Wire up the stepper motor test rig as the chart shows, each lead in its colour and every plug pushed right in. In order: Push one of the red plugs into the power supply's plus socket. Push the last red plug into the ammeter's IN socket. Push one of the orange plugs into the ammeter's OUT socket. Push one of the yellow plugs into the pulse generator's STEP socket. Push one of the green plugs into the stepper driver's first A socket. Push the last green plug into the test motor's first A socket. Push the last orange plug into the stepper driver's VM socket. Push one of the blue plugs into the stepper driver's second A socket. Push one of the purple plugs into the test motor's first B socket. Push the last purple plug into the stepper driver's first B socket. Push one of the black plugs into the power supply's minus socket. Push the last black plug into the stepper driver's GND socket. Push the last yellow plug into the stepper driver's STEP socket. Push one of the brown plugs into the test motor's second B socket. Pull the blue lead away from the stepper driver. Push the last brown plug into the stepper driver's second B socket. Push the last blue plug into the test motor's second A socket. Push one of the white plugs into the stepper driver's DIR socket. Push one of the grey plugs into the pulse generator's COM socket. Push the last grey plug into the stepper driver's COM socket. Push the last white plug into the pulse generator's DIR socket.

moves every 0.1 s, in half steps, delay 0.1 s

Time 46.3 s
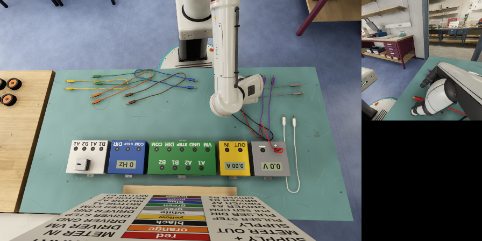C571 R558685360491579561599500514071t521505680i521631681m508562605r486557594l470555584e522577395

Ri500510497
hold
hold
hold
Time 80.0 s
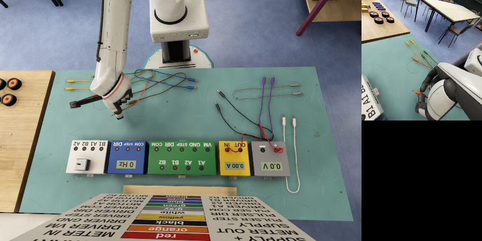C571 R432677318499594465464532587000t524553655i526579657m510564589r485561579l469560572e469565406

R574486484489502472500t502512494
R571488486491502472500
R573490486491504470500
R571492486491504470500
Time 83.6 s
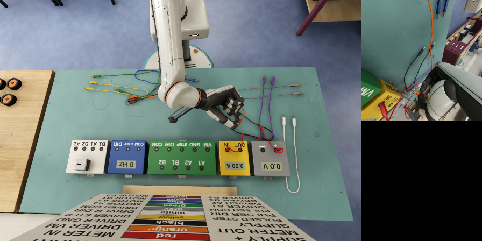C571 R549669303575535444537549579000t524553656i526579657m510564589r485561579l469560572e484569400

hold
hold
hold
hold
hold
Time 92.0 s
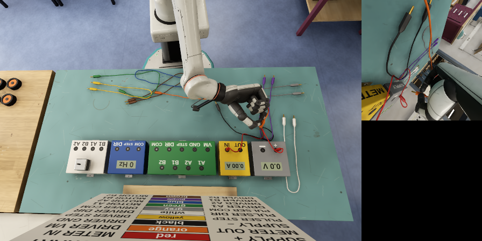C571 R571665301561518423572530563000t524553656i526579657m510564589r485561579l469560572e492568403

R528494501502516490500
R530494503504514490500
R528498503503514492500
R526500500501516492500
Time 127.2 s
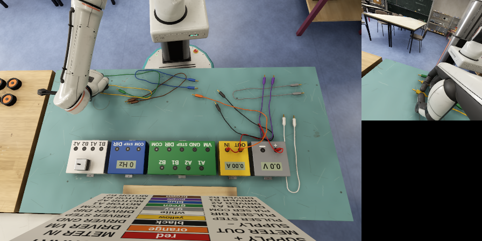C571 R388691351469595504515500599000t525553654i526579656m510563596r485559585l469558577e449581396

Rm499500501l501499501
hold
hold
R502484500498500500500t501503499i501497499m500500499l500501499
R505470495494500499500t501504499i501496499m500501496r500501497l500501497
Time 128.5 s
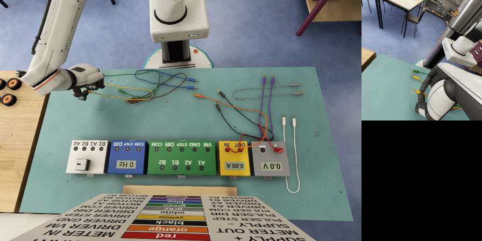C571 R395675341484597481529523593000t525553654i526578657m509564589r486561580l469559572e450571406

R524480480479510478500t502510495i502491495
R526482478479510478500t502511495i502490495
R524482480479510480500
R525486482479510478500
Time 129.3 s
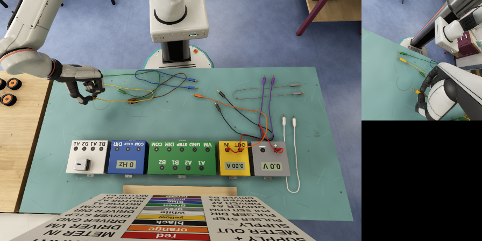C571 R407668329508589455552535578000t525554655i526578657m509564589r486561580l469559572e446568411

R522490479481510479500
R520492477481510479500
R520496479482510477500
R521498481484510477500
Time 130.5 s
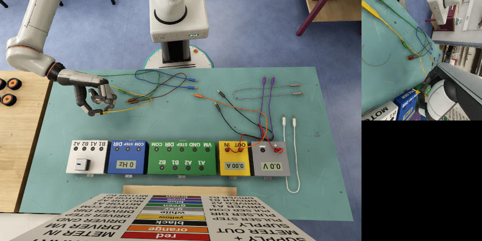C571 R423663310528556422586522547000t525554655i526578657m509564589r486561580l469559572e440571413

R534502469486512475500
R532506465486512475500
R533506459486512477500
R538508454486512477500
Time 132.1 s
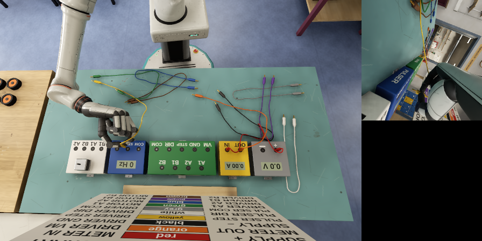C571 R441667281531527409595500532000t525554655i526578657m509564589r486561579l468560572e438586398

hold
R502500502
R500504502500500502500
R500506502
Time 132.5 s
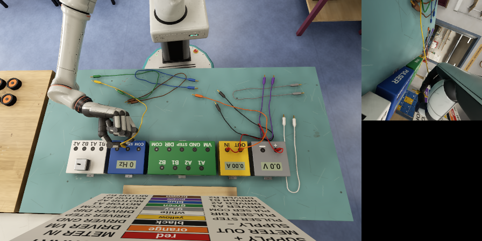C571 R441668281531527409595501532000t525553655i526578657m509564589r486561579l469560572e438586398

R500506502500500502500
R500508502500500502500
R500510500500500502500
R502510500500500502500
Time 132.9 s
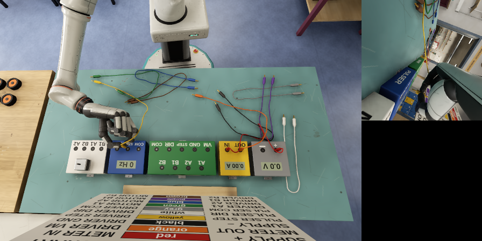C571 R441670280530527409595502532000t525553655i526578657m509564589r486561579l469560572e438587397

R502506502
R502504502
R500504502
R502504500
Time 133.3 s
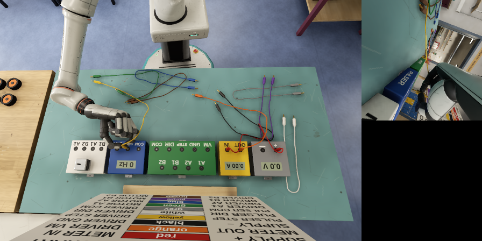C571 R441672280530527409595502532000t525553655i526578657m509564589r486561579l469560572e438588397

R502502500
R502502502
R500502502
R500502502
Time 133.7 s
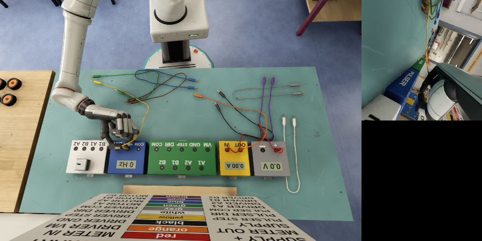C571 R441673280530527409595502532000t525553655i526578657m509564589r486561579l469560572e437588396

R500502500
R502504502
R502504502
R502504502t501506497i501494497
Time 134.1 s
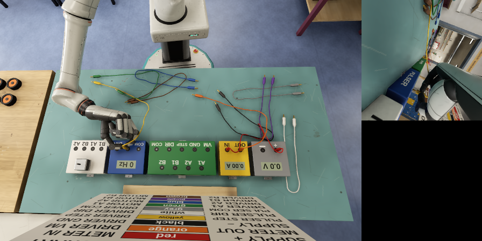C571 R441674280530527409595502532000t524554655i526578657m509564589r486561579l469560572e437589396

R502502502500500502500
Ri501495497
hold
Ri501494497
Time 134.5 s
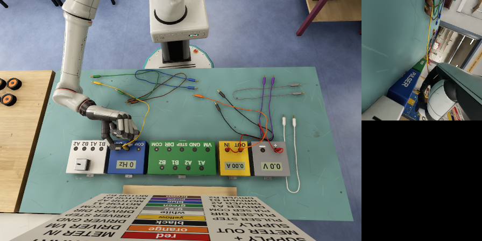C571 R441674280530527409595503532000t524554655i526578657m509564589r486561579l469560572e437589396

Rt501508497i501493497
R500500502t501511495i502490495m500500501l501499501
R500504502t502516492i503485492r500500501
R502508502t503518490i504482489
R500508502t503519490r499500500
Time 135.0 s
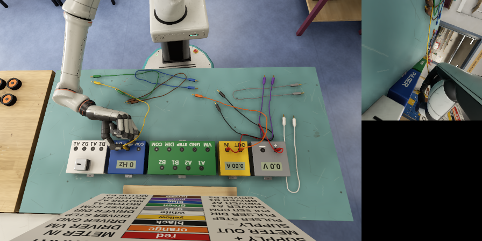C571 R441675280530528409595503532000t524554655i526578657m509564589r486561580l469559573e437590396

R499506504
R499508506m500500499r500500499
R499510504t503519489i504481489
R499510504
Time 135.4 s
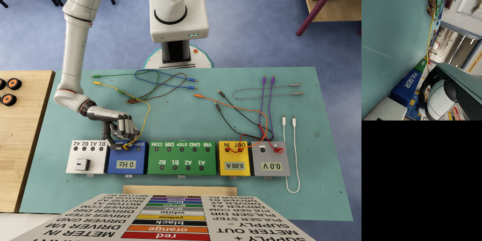C571 R441676280530527409595503532000t524555655i526578657m509564589r486561580l469559573e437590395

R499510504
R499514504
R499514504
hold
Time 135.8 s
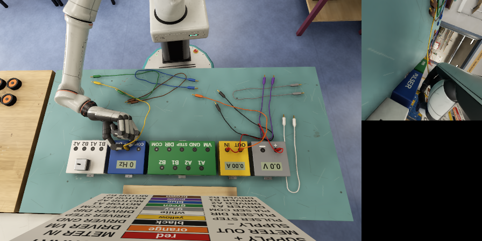C571 R441677280530527409595503532000t523555655i526578657m509564589r486561580l469559573e437591395

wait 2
R499504504t504518491i504482490l500501499
Rt503514493i503486493
R499502504t502511494i502489494
R499500504t502509495i502490495
R499498504t502508496i502491496
R499496504t502507496i502492496
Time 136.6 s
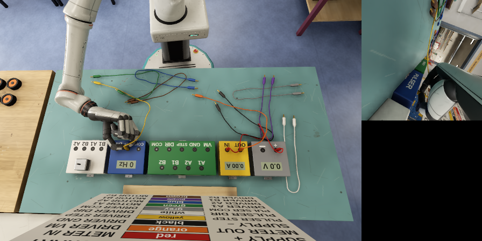C571 R441677280530528409595503532000t524554656i526578658m509564589r486561579l468560572e437591395

R499494504t501506497i501493497
R500494502t501506497
R500492502i501494497m500500501l501499501
R500494502500500500500t501506497i501494497r500500501
R500494502m500499502l501499502
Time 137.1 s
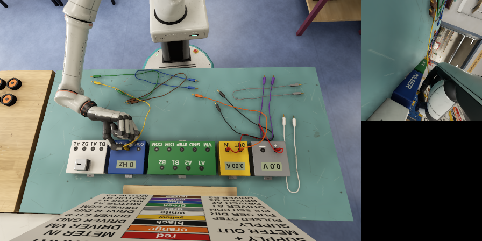C571 R441677280530528409595503532000t525554656i526578658m509564589r486561580l469559572e437590395

Rt500505497m500499502r500499501
Ri501495497m500500502r500499501
R500496502t500503498i500497498m500500503r500499502l501499502
R500498502t500499498i500502498m500496506r500498506l502497504
Rt500496499i500505499m500499507r500496508l500498506
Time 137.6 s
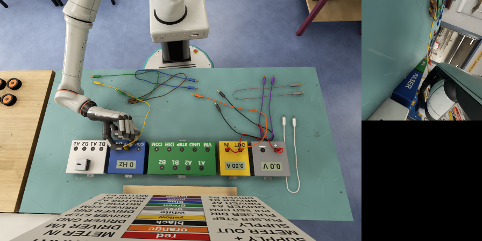C571 R441677280530528409595503532000t525554655i526579657m509562594r486559584l470557576e437590395

Rt500495499i500506499m500500506r500498509l500499505
R501498508i499504500m500500504l500499503
R500498514m500500503r500500503l500500502
R494494521m500500503r500500502l500500502
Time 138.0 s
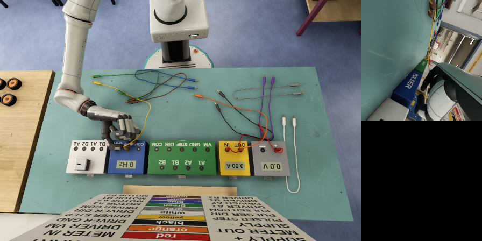C571 R440677282530528409595503532002t525549654i525584657m509561601r486557592l469555581e436590396

R491490529m500500503l501500503
R490482537m500500503
R491476539i500499500m500501503l501500502
R490472537l500500501
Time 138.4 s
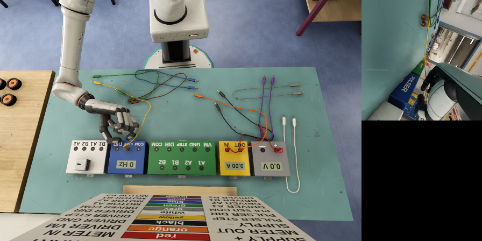C571 R438673289530528409595503532003t525549654i525585657m509561604r486557594l470555584e436585401

R490472533
R494474525
R495478519
R498486512
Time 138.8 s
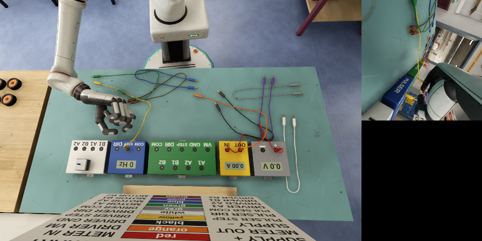C571 R436668295530528409595503532003t525549654i525584657m509562605r486557594l470555584e436580405

hold
hold
R500494512504498501500t500499501i500501500
R495488528508496503500
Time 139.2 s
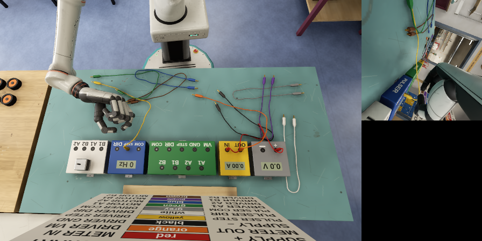C571 R436668296530529409595503533003t525549654i525585657m509562605r486557594l470555584e437579406

R493482539511494508500t500499500
R492482545514490511500
R490484545520488514500
R487486542522488514500
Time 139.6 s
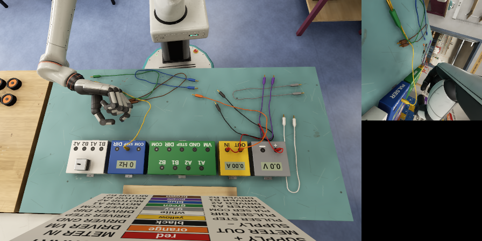C571 R434665305533541415592506539005t524548655i525585657m509562605r486557594l470555584e439574410

R489488541522486516500
R491494539522486516500
R490494535522488516500
R490496533523488518500
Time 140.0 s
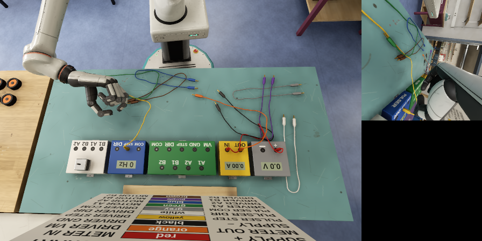C571 R431665314535557426587510548005t524548654i525585657m509562605r486557594l470555584e441571413

R493496531523490518500
R493496529523490518500
R493498529521490518500
R493498527521490518500
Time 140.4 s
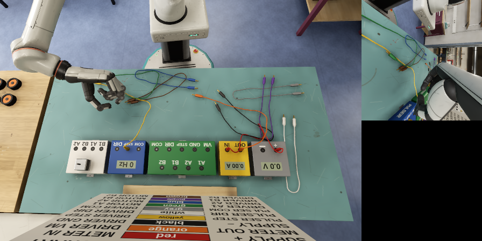C571 R429665322531573439582513556005t524548654i525585657m509562605r486557594l470555584e444569413

R498500526523492520500
R498502526521492520500
R498502526521492520500
R497504528523494518500
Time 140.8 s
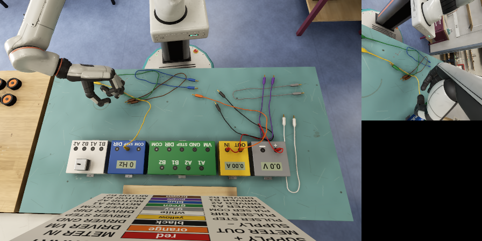C571 R427666328523585453576515563005t525548654i525585657m509562605r486557594l470555584e447567413

R499506528523494520500
R500506526521492520500
R500506524521492520500
R500508524521494520500
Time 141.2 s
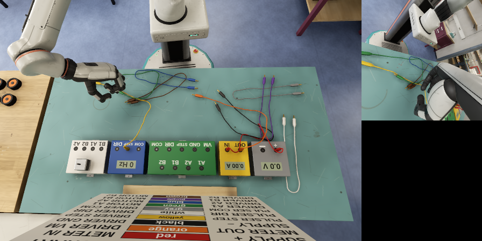C571 R426669335512594468570515569005t525548654i525585657m509562605r486557594l470555584e450566411

R500510524523494520500
R500512524523494520500
R498514522521494520500
R496514522521494520500
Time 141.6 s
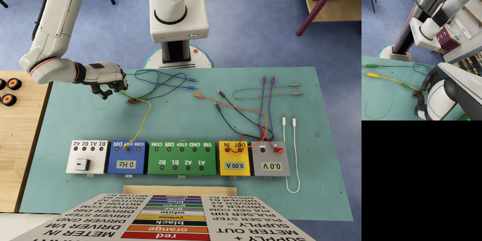C571 R425672341498599484565514575005t525548654i525585657m509562605r486557594l470555584e454567409

R498516522521494518500
R498518522521494518500
R498524522523494520500
R499528520523494520500
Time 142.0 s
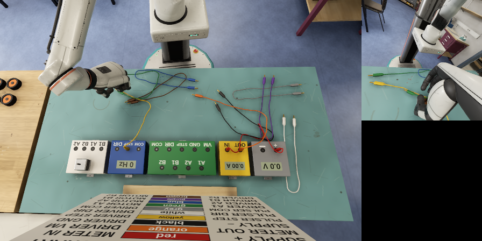C571 R423676346484599499560510580005t525548654i525585657m509562605r486557594l470555584e456570404

R501534518521494518500
R499536516520494515500
R498540514517496509500
R498540510512498502500
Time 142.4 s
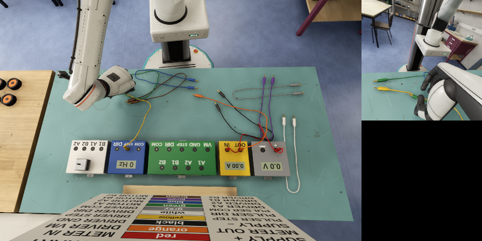C571 R422684350474596513555504583005t525548654i525585657m509562605r486557594l470555584e457575397

R499536506506500499500
R499526504504500499500
R500514502
hold
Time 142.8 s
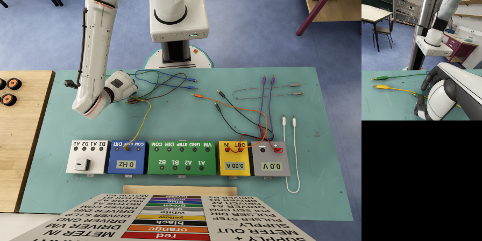C571 R422690351474595517555500583005t525548654i525585657m509562605r486557594l470555584e456580394

hold
hold
hold
R498504500
R498508498
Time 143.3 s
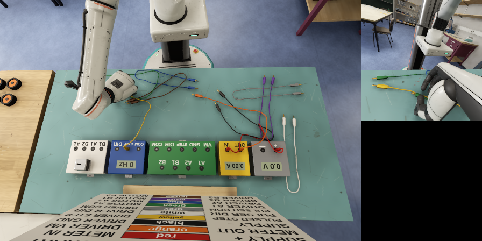C571 R422690351474595517555500583005t525548654i525585657m509562605r486557594l470555584e456580394

R498510500
R500508500
R498506500
R498502498
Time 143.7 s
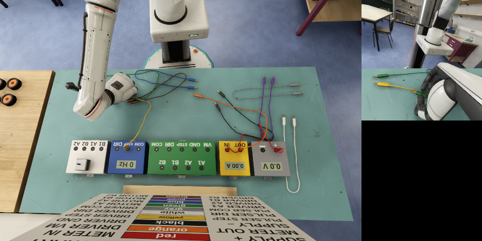C571 R421693351474595517555500583005t525548654i525585657m509562605r486557594l470555584e455582392

R495500495
R493500493
R491498490
R492498488
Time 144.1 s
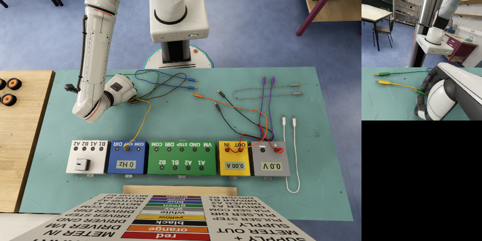C571 R420693349474595517555500583005t525548654i525585657m509562605r486557594l470555584e454583391

R492498488
R495502493
R498504498
R502504502
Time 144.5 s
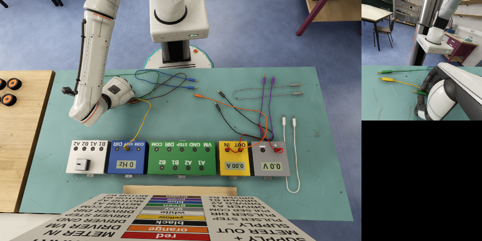C571 R418694347474595517555500583005t525548654i525585657m509562605r486557594l470555584e454586390

R503506507
R503508507
hold
hold
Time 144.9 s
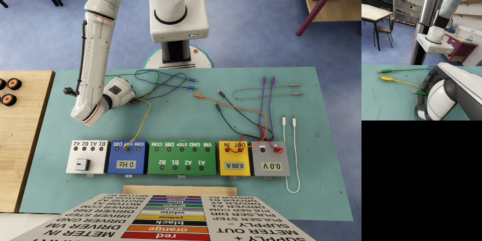C571 R419695347474595517555500583005t525548654i526585656m509562605r486557594l470555584e454585390

Rt500503500i500498500
Rt500505500i500496500
Rt500505500
Rt500504500i500496500
Rt500503500i501496500
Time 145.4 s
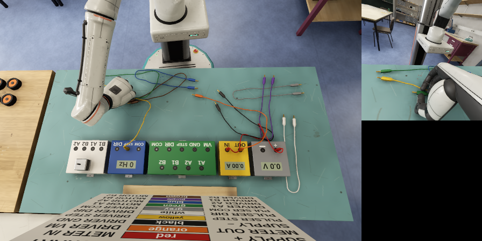C571 R419695347474595517555500583000t525552654i526582656m509562605r486557594l470555584e454585390

Rt500503500i501496500
Rt500500499i500499500
Rt500503498i500497499m500500497r500501497l500500498
Ri500496498m500499495r500500496l501500496
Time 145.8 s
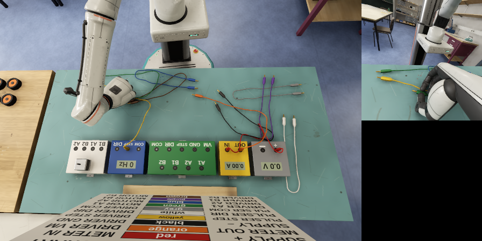C571 R419695347474595517555500583000t525554655i526581656m509562605r486557594l470555584e454585390

Rr500500496l501501496
Rm500500495r500500496l501501496
Rm500500495r500500496l501501496
Rr500500496l500501497
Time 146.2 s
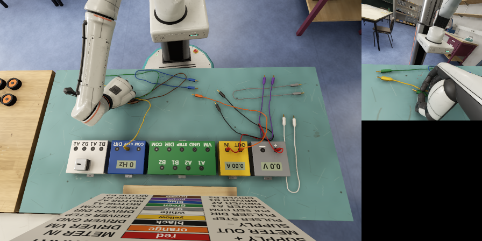C571 R419695347474595517555500583000t525554654i526580656m509561598r486557588l470556579e454585390

Rm500500496r499501496l500501497
hold
Rm500501497r499501497l500501498
hold
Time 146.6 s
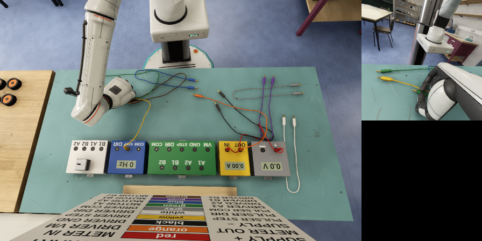C571 R419695347474595517555500583000t525554654i526580656m509562593r486558583l470558575e454585390

Rm500502498r500502498l500501499
hold
R500498502
R498492502
R498486502
R500480502
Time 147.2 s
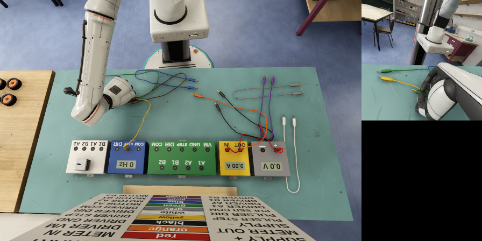C571 R418694347474595517555500584000t525554654i526580656m509564591r486559582l469559574e454585390

R502480502
R502480502
R502482502
R502488502
